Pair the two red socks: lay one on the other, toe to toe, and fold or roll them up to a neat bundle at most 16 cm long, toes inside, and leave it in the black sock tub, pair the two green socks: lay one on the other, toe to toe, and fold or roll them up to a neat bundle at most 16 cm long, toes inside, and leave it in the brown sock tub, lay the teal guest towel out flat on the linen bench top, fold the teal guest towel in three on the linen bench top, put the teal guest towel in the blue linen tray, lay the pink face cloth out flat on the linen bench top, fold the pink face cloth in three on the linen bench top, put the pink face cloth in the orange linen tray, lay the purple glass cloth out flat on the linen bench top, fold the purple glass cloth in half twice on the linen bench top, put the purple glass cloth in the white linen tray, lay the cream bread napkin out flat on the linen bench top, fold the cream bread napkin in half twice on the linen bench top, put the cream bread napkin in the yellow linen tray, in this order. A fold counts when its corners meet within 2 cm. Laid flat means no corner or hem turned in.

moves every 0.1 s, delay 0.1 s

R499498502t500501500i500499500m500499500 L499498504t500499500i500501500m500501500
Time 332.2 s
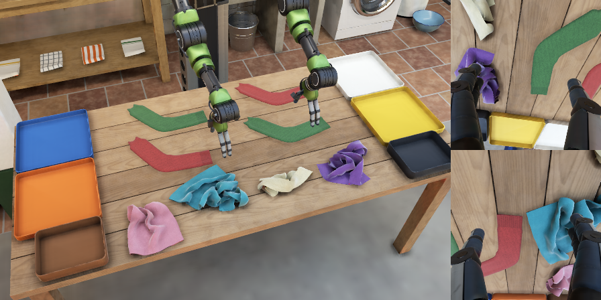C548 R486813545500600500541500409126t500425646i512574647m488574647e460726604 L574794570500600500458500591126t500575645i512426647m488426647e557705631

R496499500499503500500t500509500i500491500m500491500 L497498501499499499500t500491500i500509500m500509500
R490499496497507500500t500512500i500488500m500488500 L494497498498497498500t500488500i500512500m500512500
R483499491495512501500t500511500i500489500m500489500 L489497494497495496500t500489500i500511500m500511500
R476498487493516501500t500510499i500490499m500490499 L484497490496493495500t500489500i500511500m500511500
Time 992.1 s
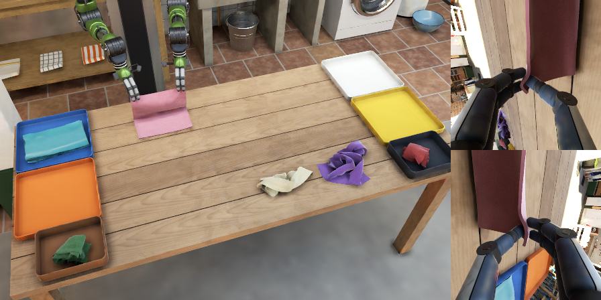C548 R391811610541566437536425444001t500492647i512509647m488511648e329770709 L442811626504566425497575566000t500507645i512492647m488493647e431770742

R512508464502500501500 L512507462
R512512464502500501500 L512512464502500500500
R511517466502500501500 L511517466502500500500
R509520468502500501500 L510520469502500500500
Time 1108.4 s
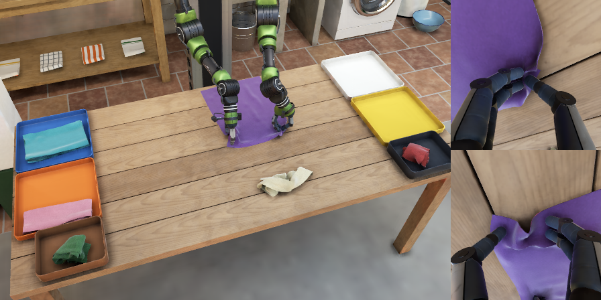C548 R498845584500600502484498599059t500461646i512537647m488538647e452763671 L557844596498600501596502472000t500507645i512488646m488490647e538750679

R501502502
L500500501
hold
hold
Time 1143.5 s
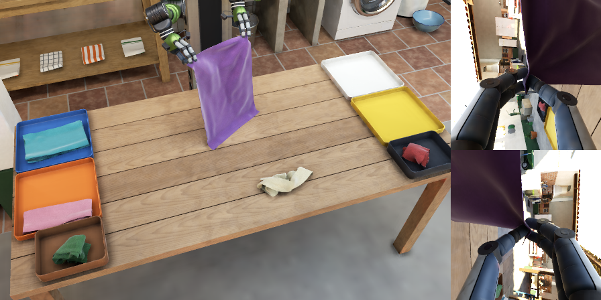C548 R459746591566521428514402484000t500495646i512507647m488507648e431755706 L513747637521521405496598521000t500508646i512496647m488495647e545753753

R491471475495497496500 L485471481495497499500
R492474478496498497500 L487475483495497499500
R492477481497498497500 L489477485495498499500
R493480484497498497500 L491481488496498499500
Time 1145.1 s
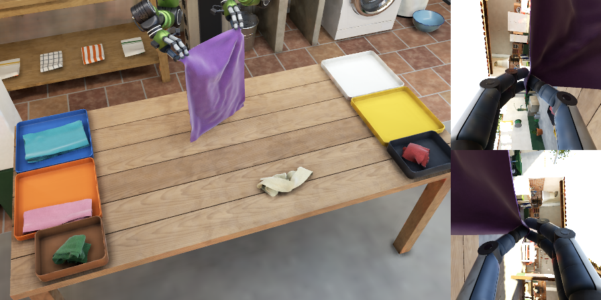C548 R453731577571511430508401492000t500495646i512507647m488507647e428753686 L505731626526511404497599511000t500508646i512496647m488495647e533755736

hold
hold
R501499501
hold
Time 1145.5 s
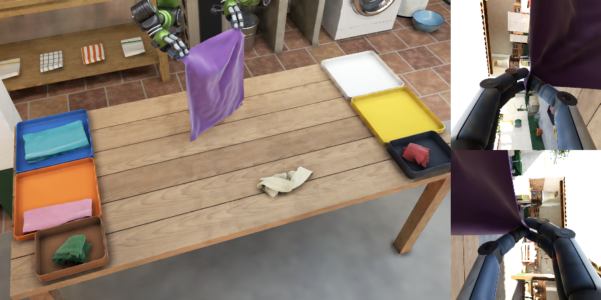C548 R453730577571511430508401492000t500495646i512507647m488507647e428753686 L505731626526511404497599511000t500508646i512496647m488495647e533755736

hold
hold
hold
hold
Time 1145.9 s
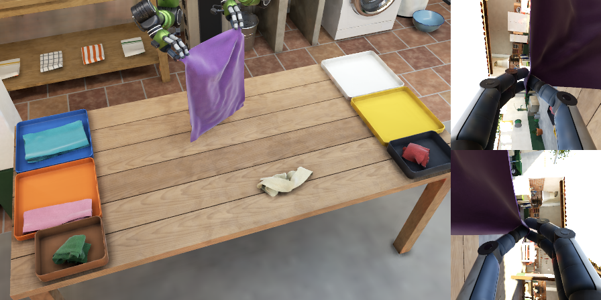C548 R454730577571511430508401492000t500495646i512507647m488507647e428753686 L505731626526511404497599511000t500508646i512496647m488495647e533755736

hold
hold
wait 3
B499499501
B498497506
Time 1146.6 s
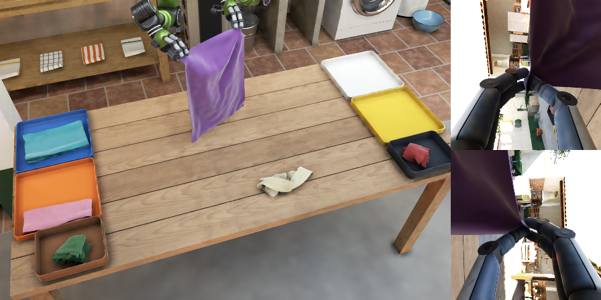C548 R454730577571511430508401492000t500495646i512507647m488507647e428753686 L505731626526511404497599511000t500508646i512496647m488495647e533755736

B496493515
B493488524
B491483532
B489480540
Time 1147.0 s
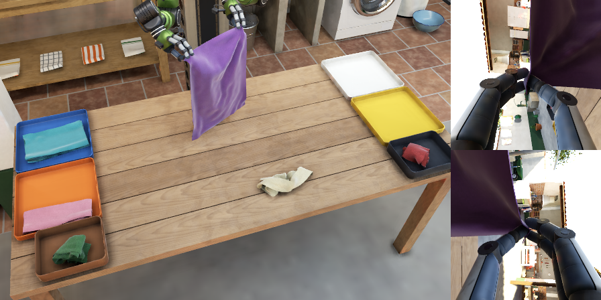C548 R459730577574511434508401493000t500495646i512507647m488507647e427753685 L508731629532511406496599511000t500508646i512496647m488495647e530755739

B487476547
B485472554
B483469561
B482466567
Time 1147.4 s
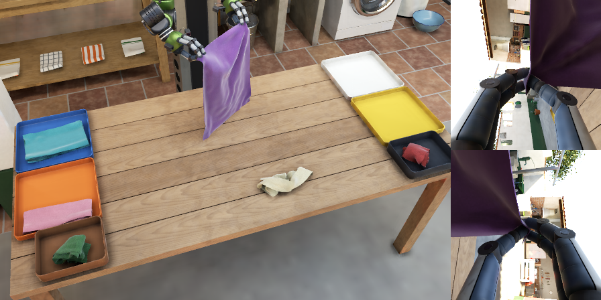C548 R471730578584511446509401494000t500495646i512507647m488507648e424753680 L511731636546511412495599510000t500508646i512496647m488495647e518755748

B481464571
B481462574
B480460577
B479458580
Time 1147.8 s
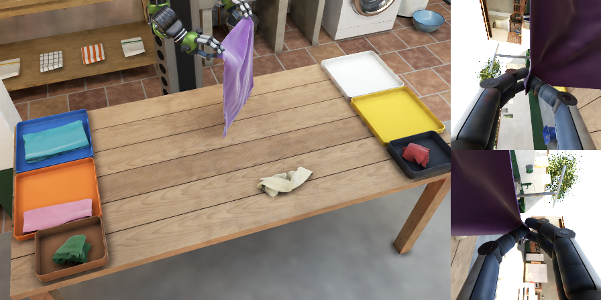C548 R489730582593511466510401496000t500495646i512507647m488507648e420753672 L515731649564511424493599508000t500508646i512496647m488495647e498755759

B479458581
B479458581
B479459580
B480460578
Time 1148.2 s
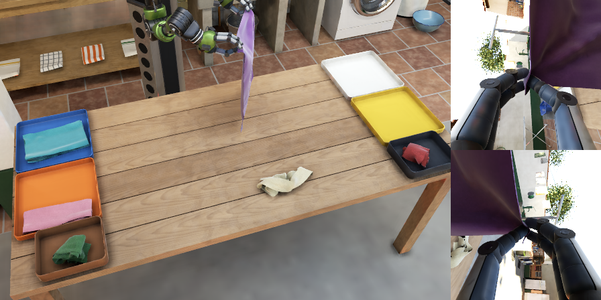C548 R507730592599511490511401499000t500495646i512507647m488507648e418753662 L516731662581511442491599506000t500508646i512496647m488495647e472755765

B481461575
B481463572
B482466568
B483469562
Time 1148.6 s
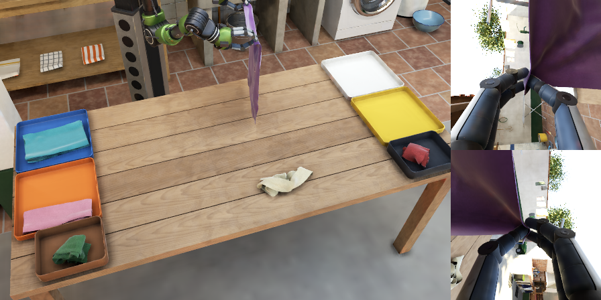C548 R521730604599511513511401501000t500495646i512507647m488507647e419753652 L514731675592511462490599504000t500508646i512496647m488495647e447755765

B485472555
B487475549
B489479542
B490483533
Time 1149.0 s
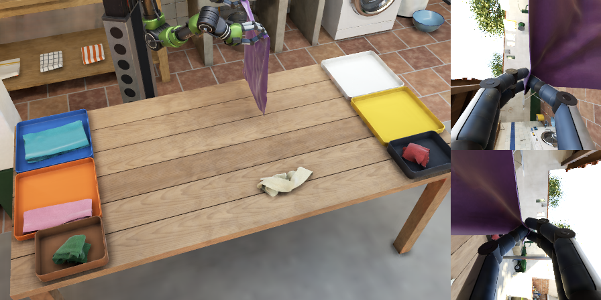C548 R529730615595511529510401503000t500495646i512507647m488507647e421753645 L511731684597511477489599502000t500508646i512496647m488495647e429755761

B492487525
B495492517
B498496508
hold
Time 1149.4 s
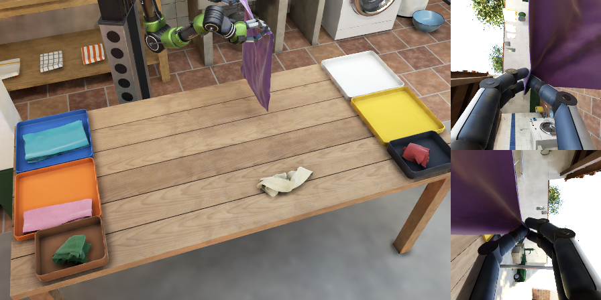C548 R532730619593511535510401504000t500495646i512507647m488507647e422753642 L509731687598511484489599502000t500508646i512496647m488495647e421755759

hold
hold
hold
hold
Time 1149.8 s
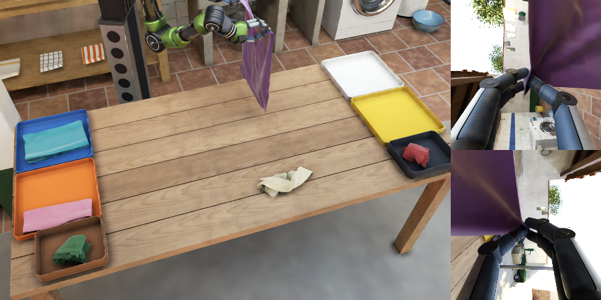C548 R532730620593511535510401504000t500495646i512507647m488507647e422753642 L509731687598511484489599502000t500508646i512496647m488495647e421755758

hold
hold
hold
hold
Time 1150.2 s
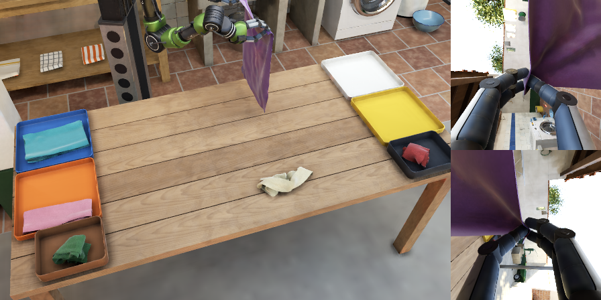C548 R532730620593511535510401504000t500495646i512507647m488507647e422753642 L509731687598511484489599502000t500508646i512496647m488495647e421755758

hold
hold
hold
hold
hold
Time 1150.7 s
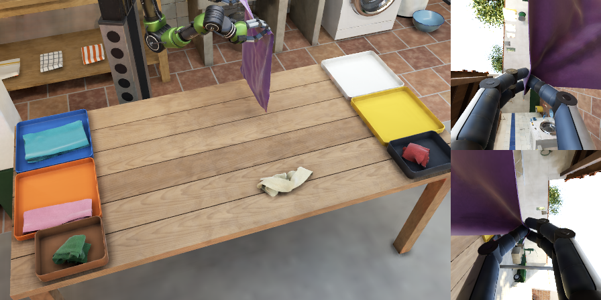C548 R532730620593511535510401504000t500495646i512507647m488507647e422753642 L509731687598511484489599502000t500508646i512496647m488495647e421755758

hold
hold
hold
hold
hold
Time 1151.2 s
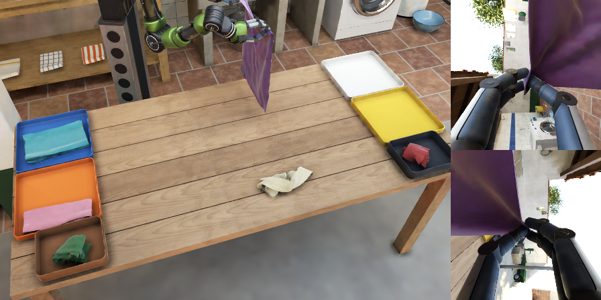C548 R532730620593511535510401504000t500495646i512507647m488507647e422753642 L509731687598511484489599502000t500508646i512496647m488495647e421755758

hold
R499503502 L500504503
R499507503 L501509504500501500500
R500512504500501501500 L503514506
R501515505499502501500 L505517508500501501500
R503517506 L508520509500502501500
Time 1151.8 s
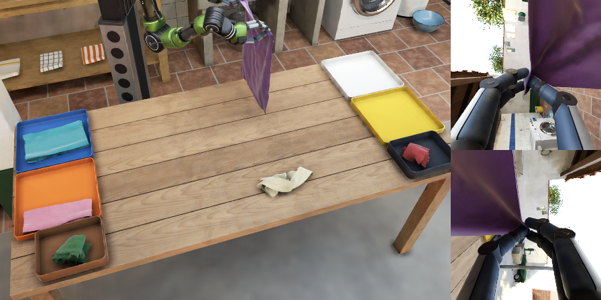C548 R532732620593511535510401504000t500495646i512507647m488507647e421753643 L510733688598511484489599502000t500508646i512496647m488495647e420755760

R506520506499502501500 L511523509
R512522508499501502500 L516524510500501501500
R518523510 L520525511500501502500
R523523511499500503500 L524525512501500503500
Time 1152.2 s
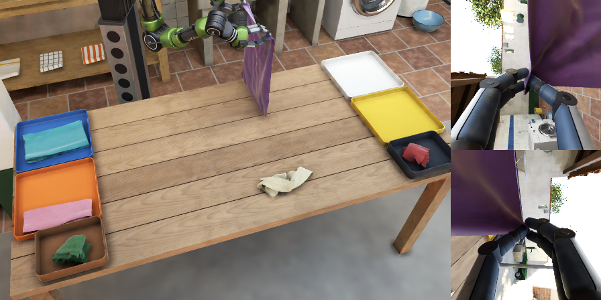C548 R534739622594513533512401504000t500495646i512507647m488507647e419754645 L513740690598512482488599502000t500508646i512496647m488495647e418755764

R526522512499500503500 L526523513501500503500
R528520512499500503500 L528521512501500503500
R529518512499500503500 L530519512500500503500
R531516512499500503500 L531517511500500504500
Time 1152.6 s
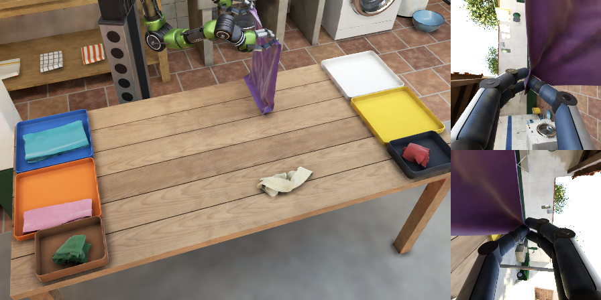C548 R543746625593516533515401505000t500495646i512507647m488507648e422753644 L522748694597516482485599503000t500508646i512496647m488495647e417755764

R531516511499500503500 L532516511500500504500
R531517510499501503500 L531517511501500503500
R531519510498501504500 L530518511501500503500
R530520510 L529520511501500503500
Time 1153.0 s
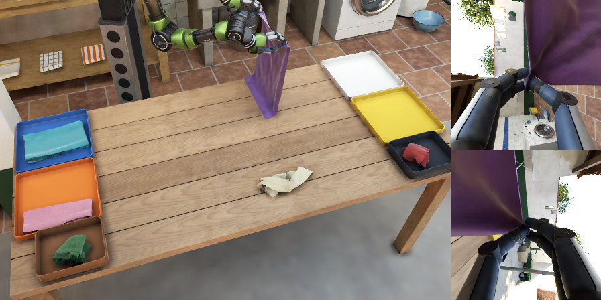C548 R553752629593519533518402506000t500495646i512507647m488507648e429752643 L532754697596519482481598503000t500508646i512496647m488495647e420755761

R529522510499500503500 L528521510500500503500
R527524510499500503500 L527523510501500503500
R526525509499500503500 L526524509501500503500
R525526509499500503500 L525525508501500503500
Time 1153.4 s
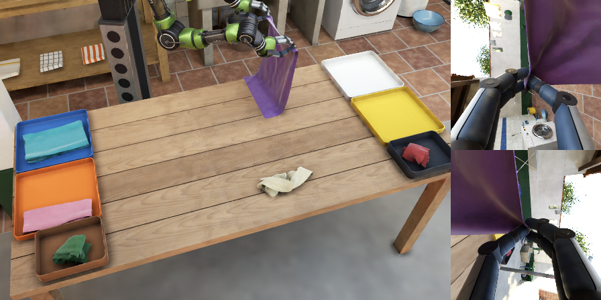C548 R563759632592523532521403507000t500495646i512507647m488507648e436750642 L542761700596523482478597504000t500508646i512496647m488495647e424755758

R524526508499500503500 L525526508500500503500
R524526508499500503500 L525526508500500503500
R524526509498500503500 L525526508500500503500
R524526509498500503500 L525525509501500503500
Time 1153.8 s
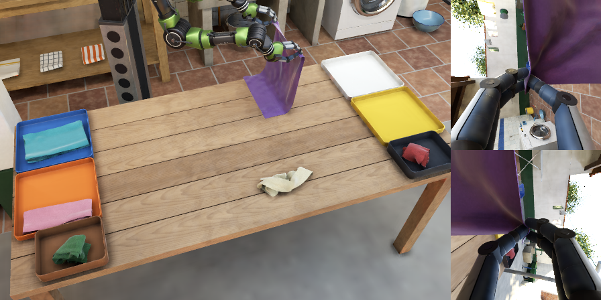C548 R571768634591526532525403508000t500495646i512507647m488507648e442748642 L550770703595526482474597505000t500508646i512496647m488495647e429754756

R524526509499500503500 L525526509501500504500t500496498m500503498
R524526508499500503500 L525525509
R524526508499500504500 L524526509501500504500m500503499
R524526508 L524526509
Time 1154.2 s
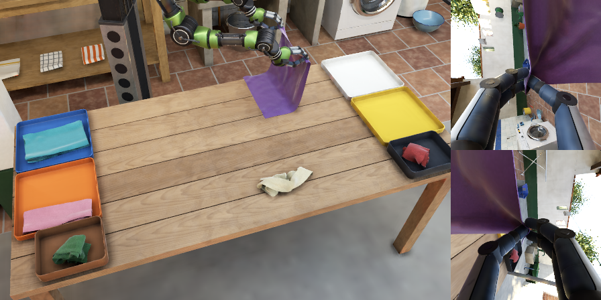C548 R579777637590529532528404510000t500495646i512507647m488507648e450744642 L559778705594530482471596505000t500508645i512496647m488495646e435753754

R524526508499500504500 L524527509501500504500
R523527508498500504500 L523528509500500504500
R522527507498501504500 L522528508500500504500
R520527507498501504500 L519527508501500504500t500495498i500505498m500504498
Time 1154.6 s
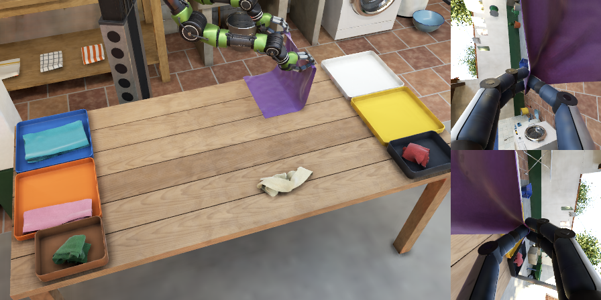C548 R588786639589533532531406511000t500495646i512507647m488507648e459738641 L567787708593533482467594506000t500508645i512496647m488495647e442751752

R517525506 L517525506501500504500t500494498i500506497m500505498
R513520505499500503500 L513521506m500504498
R509516504499500503500 L510516504500500503500t500495499i500505498
R506511503 L507511503t500496499i500504498m500503499
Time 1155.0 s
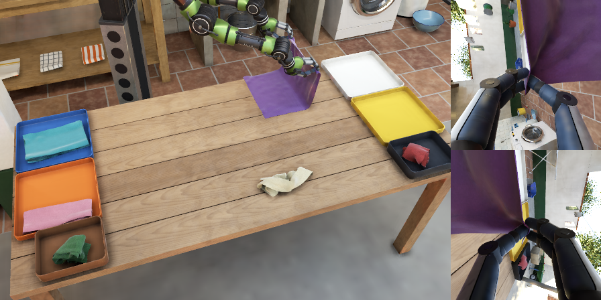C548 R594795641588537531535407512000t500495646i512507647m488507648e470730641 L573796710591537483464593507000t500508645i512497647m488495647e448749750

R503507502499500502500 L504508502
R501503502
hold
hold
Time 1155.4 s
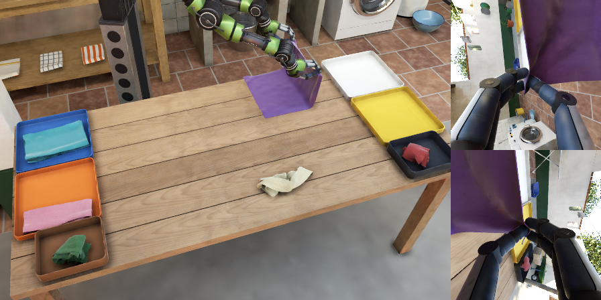C548 R596799642587539530537408513000t500495646i512507647m488507648e476724640 L575800711591539483462592507000t500508646i512496647m488495647e451748750

hold
hold
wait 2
R497498500
R496497500
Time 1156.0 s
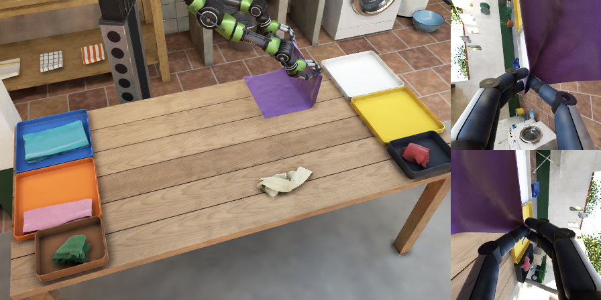C548 R596799642587539530537408513000t500495646i512507647m488507648e477723641 L575800711591539483462592507000t500508646i512496647m488495647e451748750

hold
hold
hold
hold
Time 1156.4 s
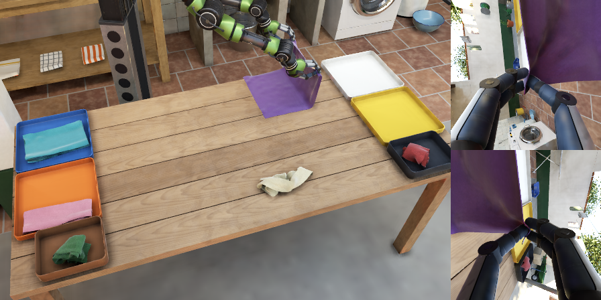C548 R596799642587539530537408513000t500495646i512507647m488507648e476724641 L575800711591539483462592507000t500508646i512496647m488495647e451748750

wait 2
R491500499500500501500 L492501499501500501500
R483503496499500502500 L485503496501500502500
R473506493499500504500 L475506493501500504500
R467509491498500504500 L468509491501500505500
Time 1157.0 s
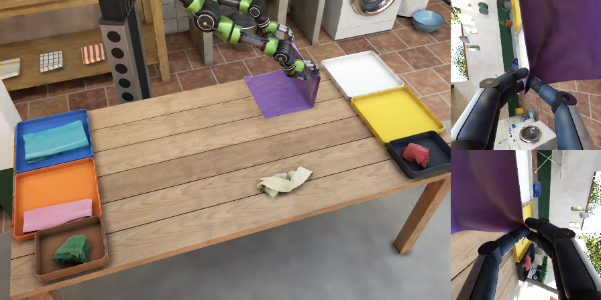C548 R593799641586541530538409514000t500495646i512507647m488507648e473727641 L573801710590540483460592507000t500508646i512496647m488495647e450749750

R463512490498500505500 L463513490501500506500
R462515490498500506500 L463514490501500506500
R463518490498500506500 L463518490501500507500
R464521491498500507500 L465521490502500507500
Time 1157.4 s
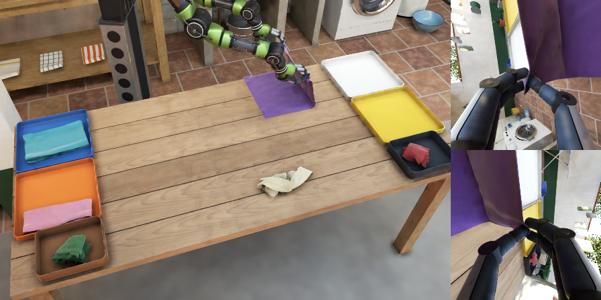C548 R582804638584547529544411515000t500495646i512507647m488507648e463736641 L562805707587546483455589508000t500508646i512496647m488495647e444751751

R466524491498500507500 L466523490502500507500
R467525491497500507500 L468524491502500507500
R468526491497500507500 L468526491501500508500
R468526492497500507500 L469527492501500508500
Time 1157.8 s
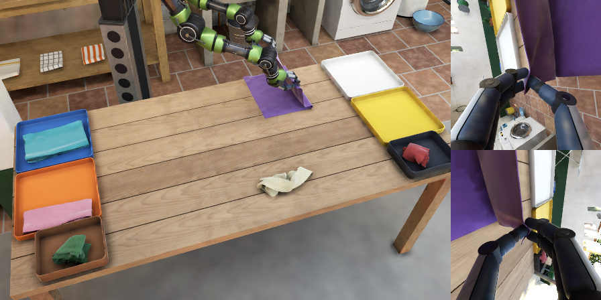C548 R571812634580554528551416518000t500495646i512507647m488507648e456741641 L551813703583553485448585510000t500508646i512496647m488495647e439752751

R468526492498500507500 L468527491501500508500
R469525492498500507500 L468527492501500507500
R468525491498500507500 L468526491501500507500
R468525491497500507500 L468526491501500507500
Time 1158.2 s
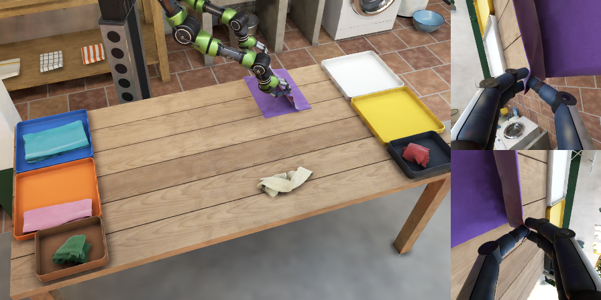C548 R562821631575560526557420520000t500495646i512507647m488507648e451743641 L541821700579560485441580511000t500508646i512496647m488495647e437752751

R470524492497500507500 L470525492502500507500
R473523493498500506500 L473522493501500506500
R478518494498500505500 L478518494501501505500
R483514496499500504500 L483514495501501504500
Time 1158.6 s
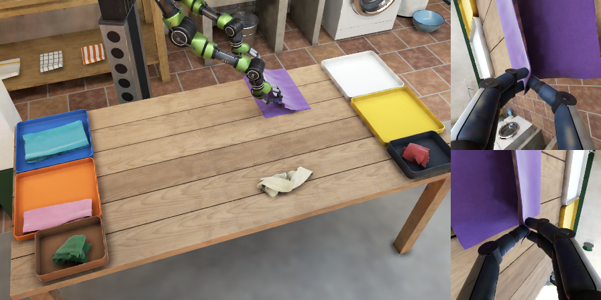C548 R552829628571566525562425522000t500495646i512507647m488507648e447745641 L532830697574566486435575512000t500508646i512496647m488495647e435753751

R488509498 L489509497
hold
hold
hold
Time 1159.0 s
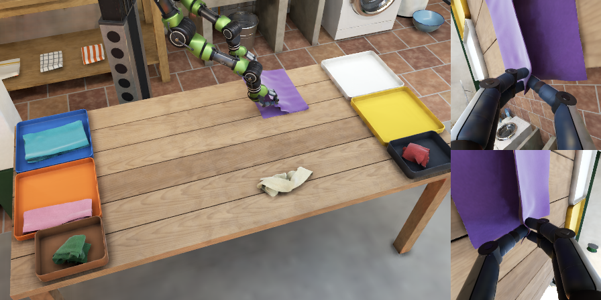C548 R549832627569568524564427523000t500495646i512507647m488507648e446746641 L529833696572568486433573513000t500508646i512496647m488495647e435753750

L499499501
hold
hold
hold
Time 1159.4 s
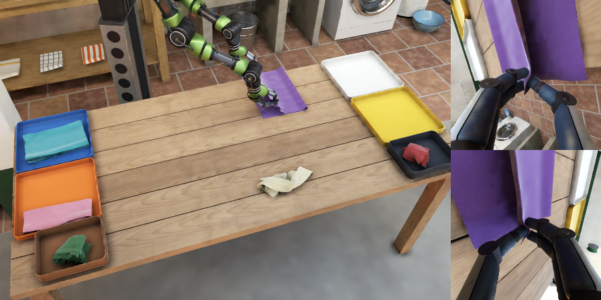C548 R549832627569568524565427523000t500495646i512507647m488507648e446746641 L529833696572568486433573513000t500508646i512496647m488495647e435753750

hold
R501499500
hold
hold
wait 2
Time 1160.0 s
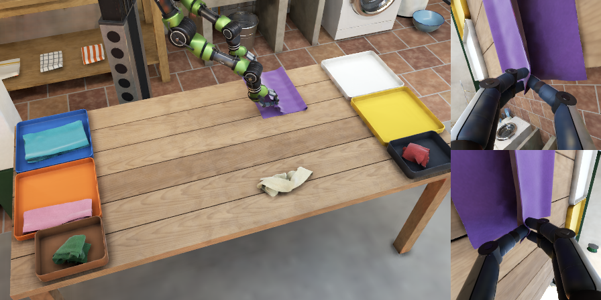C548 R549832627569568524565427523000t500495646i512507647m488507648e446746641 L529833696572568486433573513000t500508646i512496647m488495647e435753750

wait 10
R496502499 L496503500500500501500
R492506498499500501500 L493506499
R487511496499500502500 L488511497500500502500
R483514494499500503500 L484514496500500503500
R480516493499500504500 L481515495501500504500
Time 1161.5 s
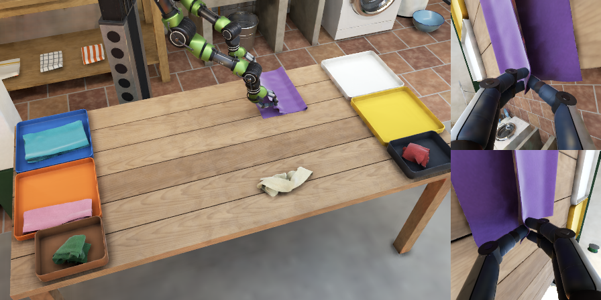C548 R547834627568569524565428523000t500495646i512507647m488507648e446746640 L527834696571569486432572513000t500508646i512496647m488495647e435753750

R479515493499500504500 L481515495501500504500
R481512494499500503500 L483513496501500504500
R485508496499500503500 L487509498
R491505498 L491505499500500502500
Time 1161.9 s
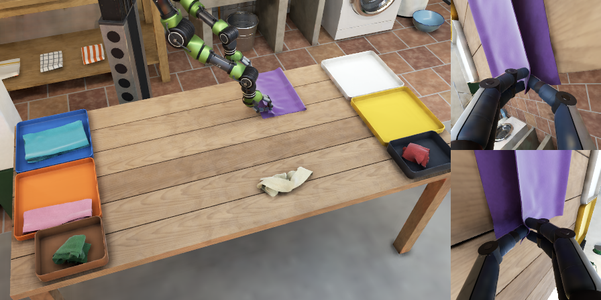C548 R541839624565572523568431524000t500495646i512507647m488507648e444747640 L521840694568572487429569514000t500508646i512496647m488495647e434753749

R495502500499500501500
hold
hold
hold
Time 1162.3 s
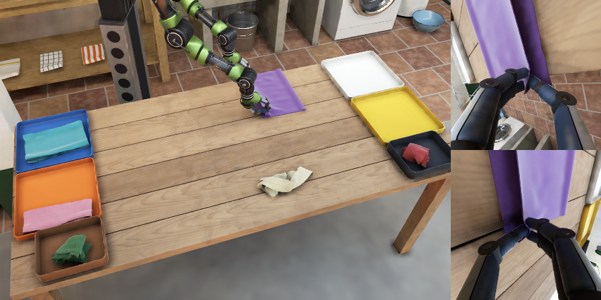C548 R539841623564573523569432524000t500495646i512507647m488507648e443747640 L519841693567573487428568514000t500508646i512496647m488495647e434753749

R496499499 L496500500
R493500497 L493500499
L493500499
R495499499
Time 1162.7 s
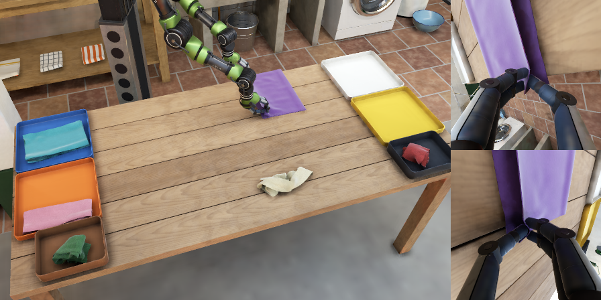C548 R538841623564573523569432524000t500495646i512507647m488507648e442747640 L518841693567573487428568514000t500508646i512496647m488495647e434753749

hold
hold
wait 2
Rt500503497i500496498m500497498 Lt500500499i500500499m500499499
R499499500t500493499i500505499m500506499 Lt500507500i500491500m500492500
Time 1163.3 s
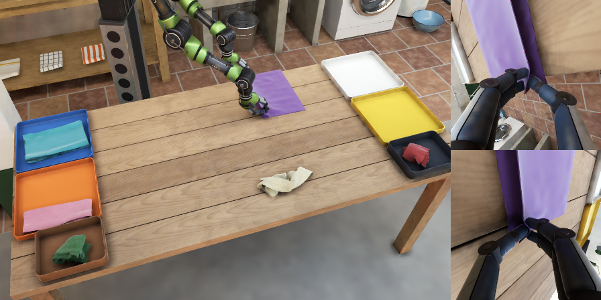C548 R537841623564573523569432524000t500495646i512507647m488507648e441748640 L518841693567573487428568514000t500508646i512496647m488495647e433753749

Rt500485499i500511499m500512499 Lt500512500i500486500m500487500
Rt500485501i500512500m500513500 Lt500512500i500486499m500488500
Rt500490500m500509500 Lt500507500i500491500m500492500
Rt500496500i500504500m500504500 Li500496500
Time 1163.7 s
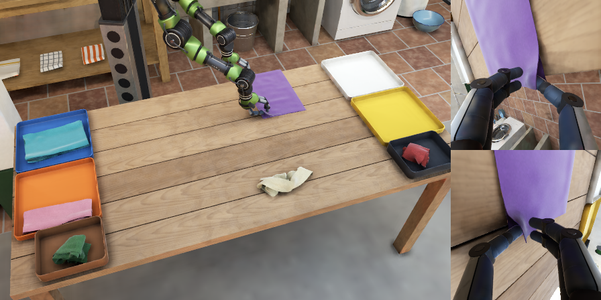C548 R537841623564573523569432524015t500483645i512515646m488515646e441748640 L518841693567573487428568514016t500517646i512485647m488485647e433753749

hold
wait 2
R494498500 L494499499
R489498498 L489499498
R482497495 L481498496
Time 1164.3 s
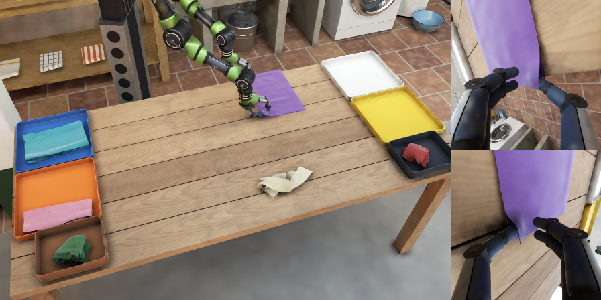C548 R537841622564573523569432524023t500480645i512519646m488519647e441748640 L517841693567573487428568514022t500520646i512481647m488481647e433753749

R477495494500500499500 L476496494500500499500
R474492494 L474492493
R474489494501500498500 L474488493499500498500
R477483494501500497500 L478483495499500497500
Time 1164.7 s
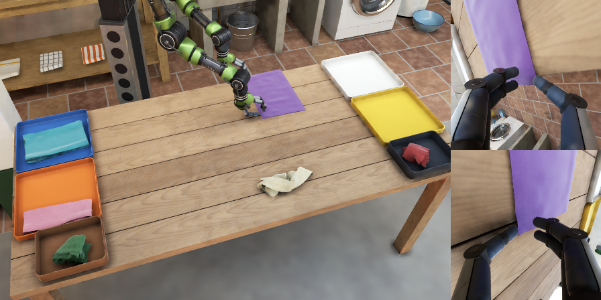C548 R531840620564573523569432524023t500480645i512519646m488519647e434750641 L511840691567573487428569514022t500520646i512481647m488481647e429754751

R482479496501500496500 L483479496499500496500
R486475497501500495500 L487475497499500495500
R490473498501500495500 L490473498499500495500
R493471499502500496500 L493472499499500495500
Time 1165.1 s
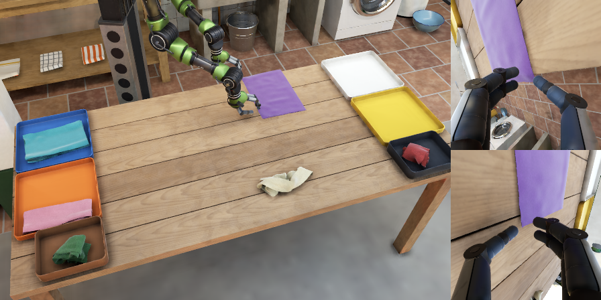C548 R525834619567570523566429524023t500479645i512519646m488519647e425753644 L505834689570570487431571513022t500520646i512481647m488481647e424754756

R495471499502500496500 L496471499499500496500
R497472500501500496500 L497473500499500496500
R498474501501500496500 L498475500499500496500
R499478501501500497500 L498480501
